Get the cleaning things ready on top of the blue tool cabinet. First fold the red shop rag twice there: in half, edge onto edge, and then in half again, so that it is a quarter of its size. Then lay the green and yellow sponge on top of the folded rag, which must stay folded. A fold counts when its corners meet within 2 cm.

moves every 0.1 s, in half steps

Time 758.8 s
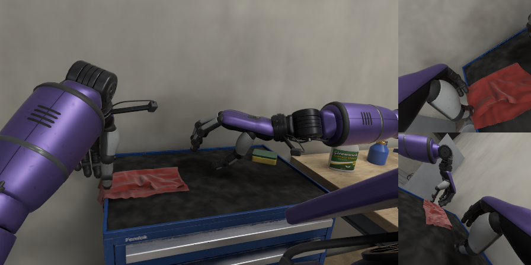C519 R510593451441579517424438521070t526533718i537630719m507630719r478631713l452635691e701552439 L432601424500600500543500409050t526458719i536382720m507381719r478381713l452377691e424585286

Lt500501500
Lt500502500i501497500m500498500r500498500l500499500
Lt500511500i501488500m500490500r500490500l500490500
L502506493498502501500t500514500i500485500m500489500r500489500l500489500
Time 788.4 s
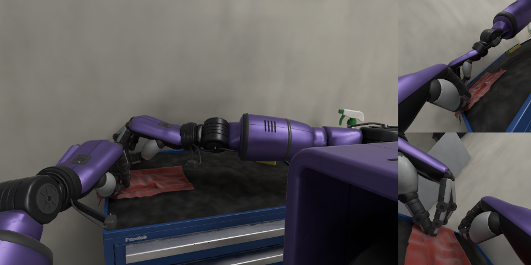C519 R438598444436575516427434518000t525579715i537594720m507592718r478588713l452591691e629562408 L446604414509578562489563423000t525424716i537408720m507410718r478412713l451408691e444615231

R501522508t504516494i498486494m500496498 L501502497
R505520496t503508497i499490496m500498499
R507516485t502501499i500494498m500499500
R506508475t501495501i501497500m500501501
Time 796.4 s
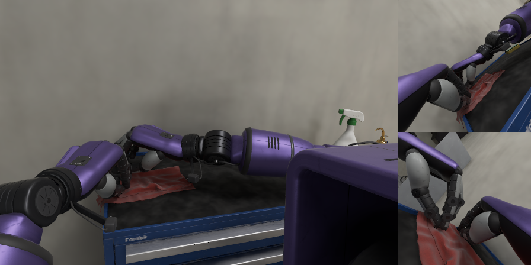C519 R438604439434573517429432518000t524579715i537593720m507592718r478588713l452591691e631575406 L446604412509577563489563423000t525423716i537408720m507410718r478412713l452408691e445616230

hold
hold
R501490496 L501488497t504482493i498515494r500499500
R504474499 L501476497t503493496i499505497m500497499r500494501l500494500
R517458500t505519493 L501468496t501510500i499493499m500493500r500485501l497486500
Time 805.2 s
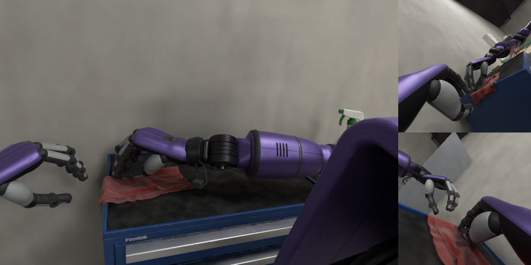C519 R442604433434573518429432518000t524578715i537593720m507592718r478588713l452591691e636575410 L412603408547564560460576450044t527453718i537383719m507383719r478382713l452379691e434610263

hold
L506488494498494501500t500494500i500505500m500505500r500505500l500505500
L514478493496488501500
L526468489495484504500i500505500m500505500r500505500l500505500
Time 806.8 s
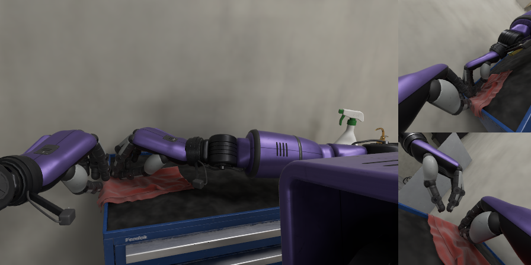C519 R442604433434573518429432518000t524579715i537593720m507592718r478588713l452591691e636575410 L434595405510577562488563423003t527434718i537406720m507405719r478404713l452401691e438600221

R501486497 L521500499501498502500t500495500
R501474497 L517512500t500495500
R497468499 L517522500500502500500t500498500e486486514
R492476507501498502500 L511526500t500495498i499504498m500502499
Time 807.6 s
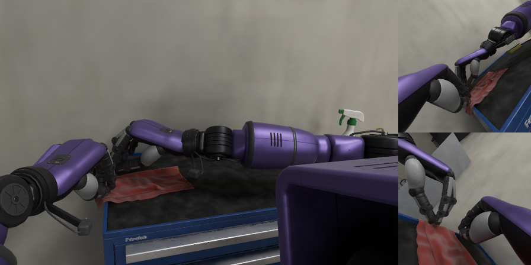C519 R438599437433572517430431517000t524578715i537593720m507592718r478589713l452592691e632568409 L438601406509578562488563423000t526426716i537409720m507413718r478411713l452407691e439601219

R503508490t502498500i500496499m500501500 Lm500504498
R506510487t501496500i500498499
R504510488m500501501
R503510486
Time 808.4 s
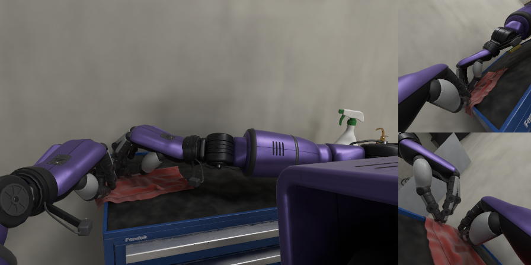C519 R439603433433572518430431518000t524574715i538592720m507593719r478589713l451592692e633575408 L438601406509578562488563423000t526426716i538409720m507413718r478412713l452408691e439601219

R504510488500500500500t504522493i498486495m501494497
R503510490
R501510491
Rt505519493i498485494
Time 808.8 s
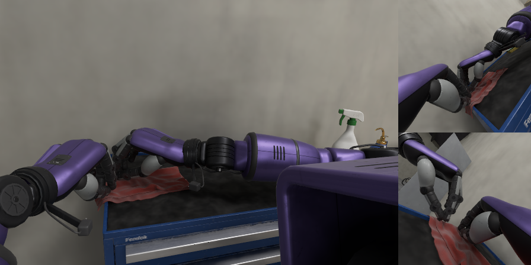C519 R439604432433572518430430518000t524578715i538593720m507592719r478588713l452591691e634578407 L438601406509578562488563423000t526426716i538409720m507413718r478412713l452408691e439601219

R501506496
hold
hold
hold
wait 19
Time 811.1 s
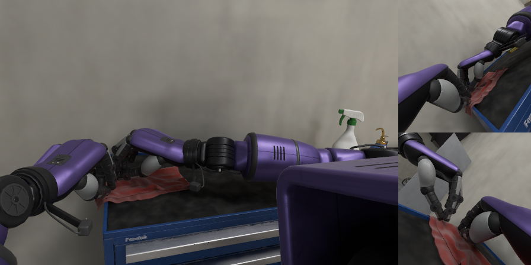C519 R439604432433572518430430518000t524578715i537593720m507592719r478588713l452591691e634578407 L438601406509578562488563423000t526426716i538409720m507413718r478412713l452408691e439601219

hold
hold
hold
hold
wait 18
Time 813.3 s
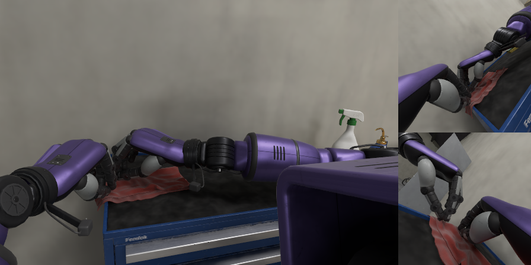C519 R439604432433572518430430518000t524578715i537593720m507592719r478588713l452591691e634578407 L438601406509578562488563423000t526426716i538409720m507413718r478412713l452408691e439601219

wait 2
L505504496
L506504494
L505502492
Ri498484494 L505502490
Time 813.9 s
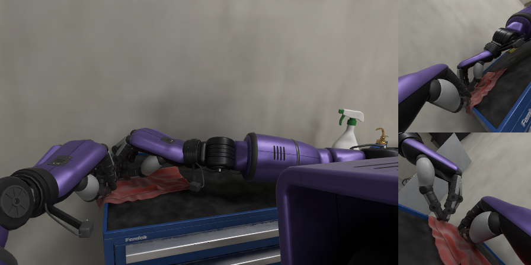C519 R439604432433572518430430518000t524578715i537593720m507592719r478588713l452591691e634578407 L439601405509578562488563423000t526426716i538409720m507413718r478412713l452408691e440602219

L504502488
L505502485
L506502487
L505502490
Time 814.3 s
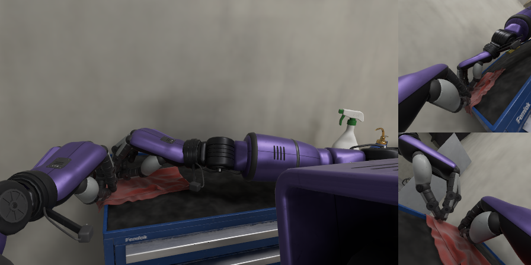C519 R439604432433572518430430518000t524578715i537593720m507592719r478588713l452591691e634578407 L439601403508577563488563423000t526426716i538409720m507413718r478412713l452408691e441604217

hold
hold
hold
hold
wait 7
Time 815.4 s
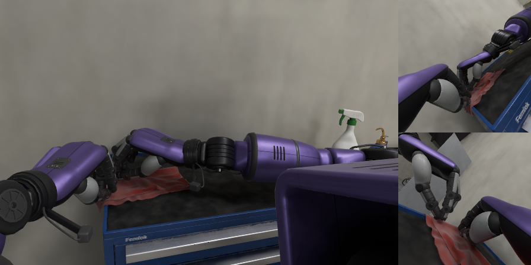C519 R439604432433572518430430518000t524578715i537593720m507592719r478588713l452591691e634578407 L439601402509578562488563423000t526425716i538409720m507413718r478412713l452408691e442604217

hold
hold
hold
hold
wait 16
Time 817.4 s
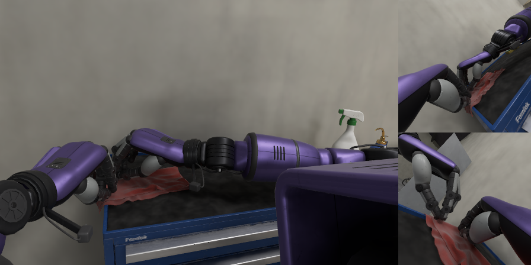C519 R439604432433572518430430518000t524578715i537593720m507592719r478588713l452591691e634578407 L439601402509578562488563423000t526425716i538409720m507413718r478412713l452408691e442604217

hold
hold
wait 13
R501502497 L503500497
R501492497 L503490497
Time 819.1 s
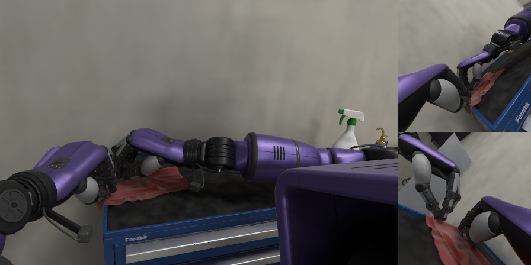C519 R439604432433572518430430518000t524578715i537593720m507592719r478588713l452591691e634578407 L439601402509578562488563423000t526426716i538409720m507413718r478412713l452408691e442604217

R502478499 L501476497
R512460504 L496464499
R528450507 L492458503t503480492i498515494
R557456517499500496500 L487462511494496500500
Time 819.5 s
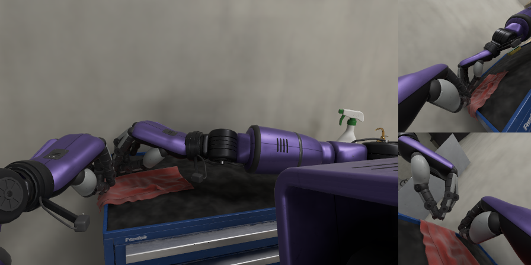C519 R442597433433572518431430518000t524578715i537593720m507592719r478588713l452591691e636573411 L438595403509578562488563423000t526426716i538409720m507413718r478412713l452408691e439601218

R579468524498500494500 L482468515487492500500
R591478528497500492500t504516495i498487495m500496498r500504500l500504500 L483476517483490500500t502484494i498510495m500501499r500496500l500496500e438392535
R592488526497498491500t503509497i499491497m500498499 L485480516481488501500t501491497i499506497m500499500e440382539
R592494524497496491500t502502499i500495498m499500500 L484486514479488501500t500497499i500503499m500498501r500497500e444378544
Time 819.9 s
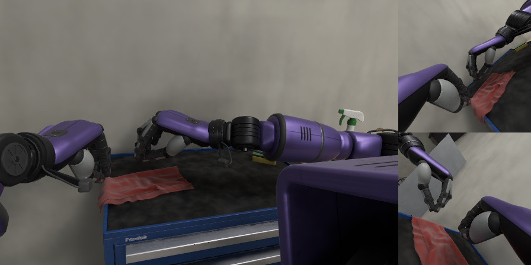C519 R460590440435573520430432520000t524578716i537593720m507592719r479591713l452594691e654569423 L434590406506585552494552415000t526426716i537408720m507412718r478409713l452405691e430584223

R594502525496496489500t502496500i501498499m500501500 L484486514480488503500t500503500i500501500m500497501
R596504525m500501500 L485486516480488503500t500503500m500498501
R596502525497496491500 L486488514480486503500
R596504523497494491500t501499500 L486488514482486502500
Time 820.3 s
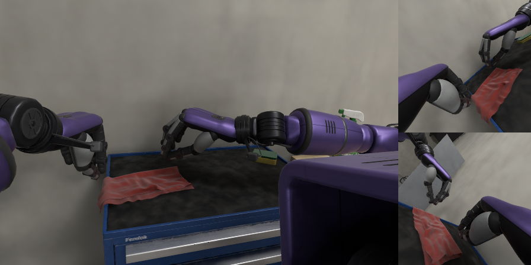C519 R481590446437575519428434520000t524574716i538592720m507593719r478592713l452595691e674566432 L430589409503593537502537407000t525429716i537408720m507410719r478408713l452404691e422562231

R596506525497494491500i500499500 L486492514482486502500t501491497i500505498m500502499
R596508525497494491500 L486492514482488502500t502482494i499510496m500505498
R594508523497494491500 L488492513482488502500t502481494i499510496
R582506519m500499500 L489492510486490503500t502490497i499506498m500502499
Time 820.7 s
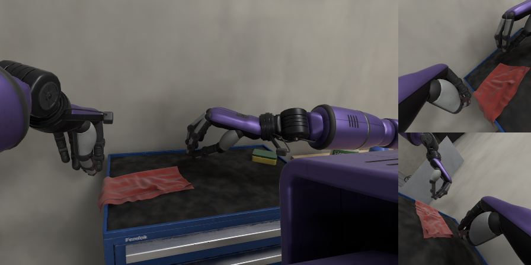C519 R502590452438576518426435519000t524573716i538592720m507593719r478592713l452595691e694561437 L427589412500598521510521403000t525426715i537409719m507411718r478408713l452404691e418534240

R564506513495494493500t502502500i499498499 L492494507491492503500t501498499i500503499m501500500
R545508507t502501500i499499499 L494498502492494503500t500504501i501500500m500498501
R532506505497498492500 L496500501494494502500t500504500m500499500
R517504500 Lm500499500
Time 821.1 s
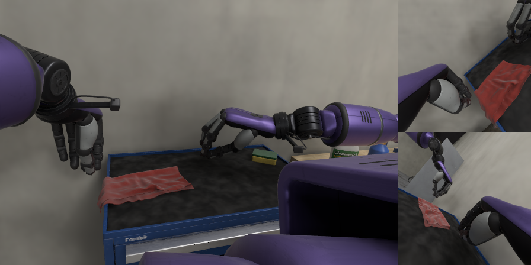C519 R513591455439578515424437518000t524574716i537592720m507593719r478592713l452595691e705557439 L426588414499599513514513402000t525429716i538408720m507410719r478408713l452404691e419520246

Lt501497499i499502499m500501499
R500500494 Lt502487496i499507497m500503498
R500500494 Lt503478493i498511496m500505498
Lt502483494i499509496
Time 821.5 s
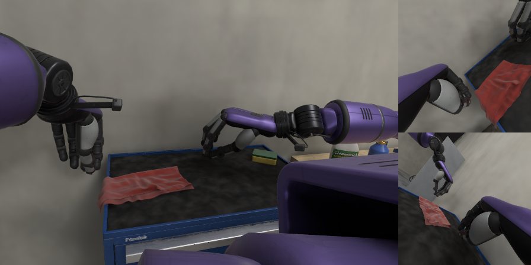C519 R513591455440579515423439518000t524574716i537593720m507593719r478592713l452595691e705554439 L426588414498599514515514402000t525426715i538409719m507411718r478408713l452404691e419520246

Lt502492497i499506498m501502500
L500496494t501500499i500502499m501500500
R502500493 L499496492t500505501i500499501m500498501
hold
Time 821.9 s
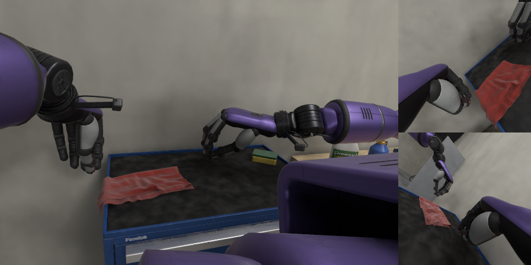C519 R513592455441579515423439518000t524574716i537593720m507593719r478592713l452595691e705553439 L426588414498599514515514402000t525428715i538408719m507411718r478408713l452404691e419520246

Lm500499500
Lt501497499i499503498m500501499
Ri500498500 Lt502487496i499508497m500503498
R490500495 L507498491504502501500t503478493i499512495m500505498
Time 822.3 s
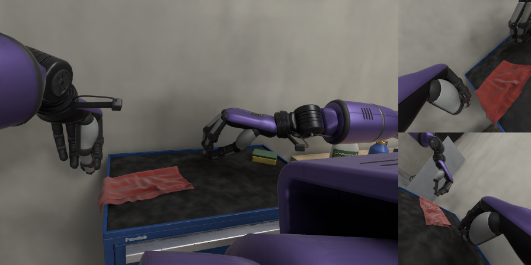C519 R513592455441579515423439518000t524574716i537593720m507593719r478592713l452595691e705554439 L426588414498599514515514402000t525428715i537409719m507411718r478408713l452404691e419520246

R475500494499500498500 L522500485511506502500t502483494i499510496
R459500492499502496500 L530504478518510502500t501492497i499506497m500502499
R452498490500504494500 L536510476521514499500t501500499i499502499m501500500
R454500489500504494500 L541512479521514499500t500505501i500499501m500498501
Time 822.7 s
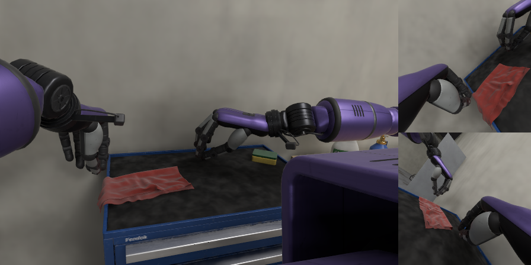C519 R506593454443581514421441520000t524573716i538592720m507593719r478592713l452595691e696550439 L431588412497596526508526404000t525426715i538408719m507411718r478408713l452404691e418541238

R452498492501504496500 L541516479521516499500m500499501
R450502493501506496500 L541520479521518499500e511566472
R445502490501506496500 L539526477523518498500t501496499i499503498m500501499e516552469
R438506487501504496500 L540532477525518497500t502486496i499509497m500503498e521550465
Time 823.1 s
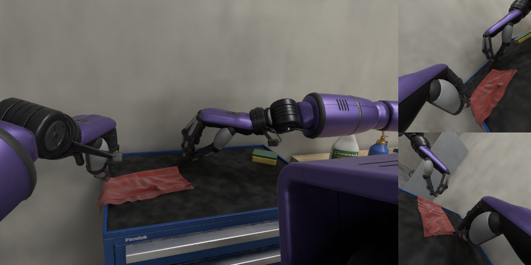C519 R495594453448584514419446522000t524573716i538592720m507593719r478592713l452595691e683545436 L439591409500590543498543410000t525429715i538408720m507410719r478408713l452404691e424569228

R438510488501504497500 L539536479526518495500t503479493i499512495m500505497e526558465
R451516488502504499500 L531538480523516494500t502484494i499510496m500504498e525548474
R465520491 L522536485519512495500t501493498i499506498m500502500e517532483
R479516495 L517526489513508495500t500501500i499502500m500500501
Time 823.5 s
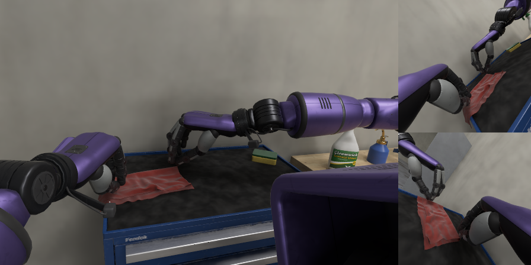C519 R483598451451586514417449524000t524573716i538592720m507593719r478592713l452595691e670543433 L445598407505580560489560421000t525425715i538408719m507411718r478408713l452404691e433588217

R488516496 L514522493507506495500t500505501i500499500m500498501
R494514496 L507516495503504497500
R499520496i499497499r500496500l500498500 L503516497
R501518497t503510498i499492497m500498499l500496500 L503510497t501496499i500505499m500503499r500504500l500504500
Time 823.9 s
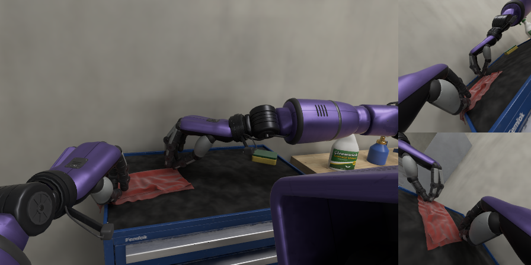C519 R481601451450585515418448524000t524573716i537592720m507593719r478591713l452595692e668548432 L447602406508577563488563424000t525430716i538407719m507409719r478408713l452404691e436592215

R503516497t504519494i499488495m501495498 L504506499t502486496i499511497m501505498
R502514495t504523492i498486494m501495497 L501504497t503479493i498515495m501507497
R502510493t504521493 L501502497
R506506494500502500500 Lt503481494i498514495
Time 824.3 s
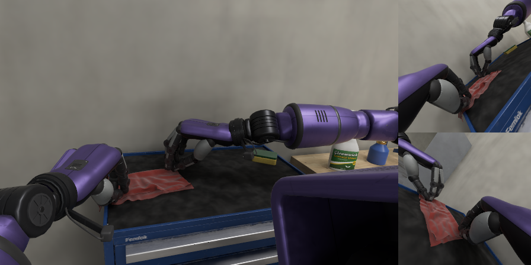C519 R482604451449585515419447524000t524577715i537593720m508592718r478588713l452591691e669552432 L447603406508578562488563423000t525425715i538409720m507412718r478412713l452408691e436592215

R512506491500506500500m500495498 L504500499500502500500i498514495
R515506488500508500500i499484494 L506500500500504500500
R515504484499508498500 L506500500500506500500
R517504483501508497500 L506500498t503481493i497516494
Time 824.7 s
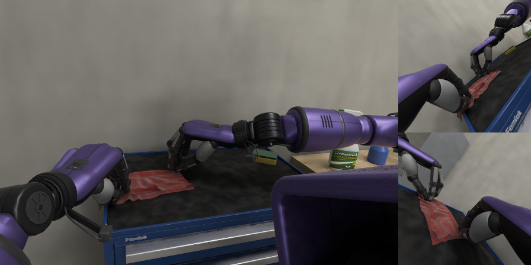C519 R484604449450584518420446528000t524578716i537593720m507592719r478588713l452591691e671557432 L447603406510578562486563423000t525424715i538409720m507412718r478412713l452408691e436591216

R519504482501508497500 L506500498501504497500
R519504482499508498500 L508500499501506497500
R520504484499508498500 L509500501500506500500
R517504483499508498500 L506500500500504500500
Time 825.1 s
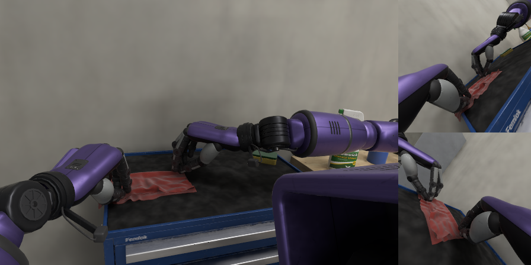C519 R489604447451584522423446534000t524579716i537593720m507592719r478588713l452591691e673562432 L449604407513578562484563424000t525424715i537409720m507412718r478412713l452408691e435592217

R515504484501506496500 L506500498500504500500i499516494
R507504489501502496500 L504500499
hold
hold
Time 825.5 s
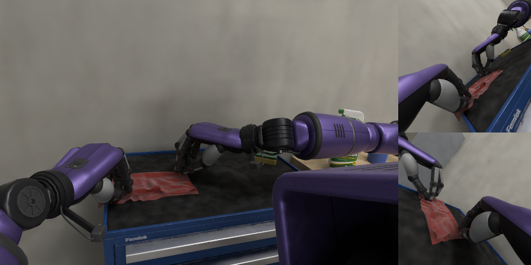C519 R490604446452584523424446536000t524579716i537593720m507592719r478588713l452591691e674563432 L449603407514578561482563424000t525424715i538409720m507412718r478412713l452408691e435592218

R501504496499500498500
hold
hold
hold
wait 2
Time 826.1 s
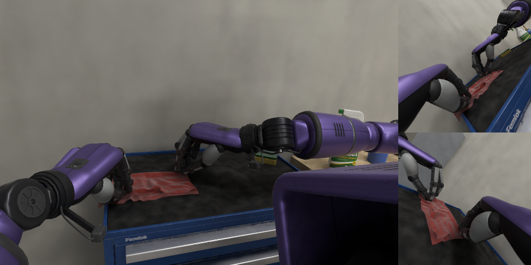C519 R491604446452585523423447536000t524579716i537593720m507592719r478588713l452591691e673562432 L449603407514578562482563424000t525424715i538409720m507412718r478412713l452408691e435592218

hold
hold
hold
hold
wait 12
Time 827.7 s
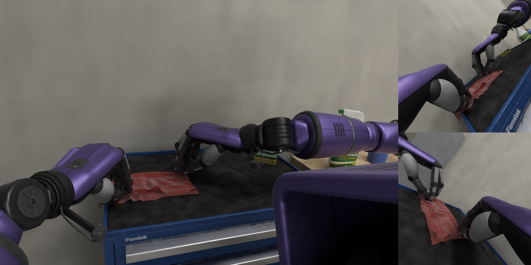C519 R491604446452585523423447536000t524579716i537593720m507592719r478588713l452591691e673562432 L449603407514578562482563424000t525424715i538409720m507412718r478412713l452408691e435592218

hold
hold
hold
hold
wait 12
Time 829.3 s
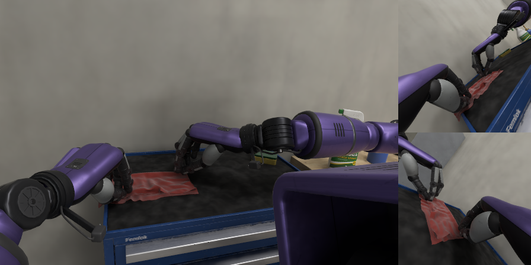C519 R491604446452585523423447536000t524579716i537593720m507592719r478588713l452591691e673562432 L449603407514578562482563424000t525424715i538409720m507412718r478412713l452408691e435592218

hold
hold
hold
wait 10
R501490497t504515494i498486495m500497498r499502500l500502500 L501488497t503485494i498512495m500502498r500498500l499498500
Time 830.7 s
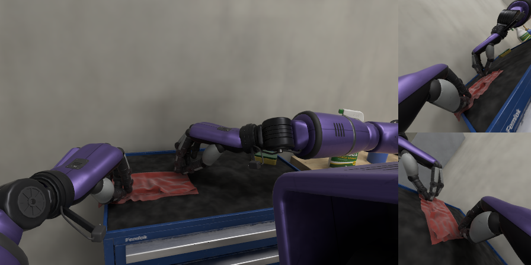C519 R491604446452585523423447536000t524579716i537593720m507592719r478588713l452591691e673562432 L449603407514578562482563424000t525424715i538409720m507412718r478412713l452408691e435592218

R499472498t503497499i499500498m500507500r499512501l499509500 L497474497t502504500i499494501m500487502r500488501l499489501
R495452491500496500500t502477502i500514500m500515501r499528502l498521501 L483462495502504499500t502522502i500481500m500479501r500471501l499477501
R487444477500492500500t504477502i500520500m500525503r501521500l500522500 L470458494504510499500t501533502i501475500m500475501r501474501l499471500e481488535
R472454459501490502500t501473502i500516500m500519500r501510498 L454464497506514498500t500530502i500475499m500486498r501485499l501478499e478490544
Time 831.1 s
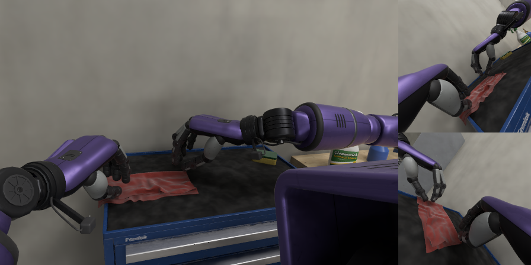C519 R489596444451585522423447534019t526561717i537605720m507607720r478611714l450610692e673556433 L446597407516577562480564426025t527443717i537393720m507392719r478387714l451386692e435592219

R456468444501488504500i500513500m500511500r501508499l502512499 L442470504507516495500i499484499m500485500r500489499l501487499e477500559
R453482441501490504500r500507500 L441480507507518495500l501494500e479510570
R455486446502492506500i500505500m500501500 L445488512507518495500t500501500e478508574
R459490451502492506500 L449496512505516496500l500499500
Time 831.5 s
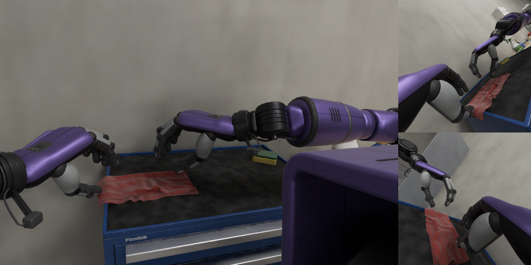C519 R479591433448583519421445528045t526547717i537618720m507618720r478619713l452622691e665554430 L434593408527573563471568433056t526460718i536377719m507377719r478376713l452373691e432596230

R460494455502492506500 L452500513504512499500
R460496459501494504500 L455502516502510499500
R460498461501494504500 L464502517502510499500
R462496465502494506500 L466500519504510499500
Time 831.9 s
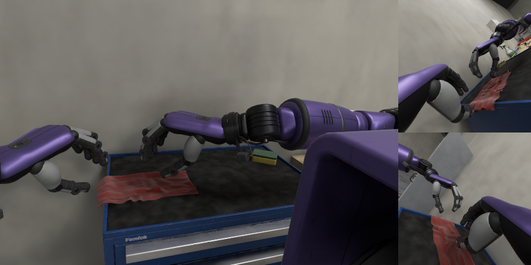C519 R470590424446582517421443523046t526546717i537618719m507618719r478619713l452622691e657554427 L425593412536571560464570439056t526459717i536377719m507377719r478376713l452373691e429597244

R462498467500494506500 L468502518504508499500
R457500465499494504500 L476508522504510499500e493504586
R450500463 L484510525504512499500e497504591
R448500463501496504500 L487512528504512499500
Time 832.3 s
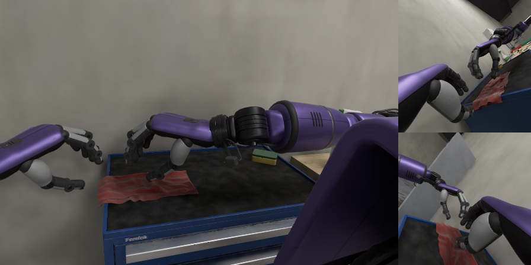C519 R462590418444581514421442520046t526546717i537618719m507618719r478619713l452622691e648554422 L420594416544569558459573445056t526459717i536377719m507377719r478376713l452373691e428597260

R448500463501496504500 L489516529504512499500
R449502465501496504500 L492522531506512498500
R453502470501496504500 L498524529504510499500
R462502478 L501520521502508499500
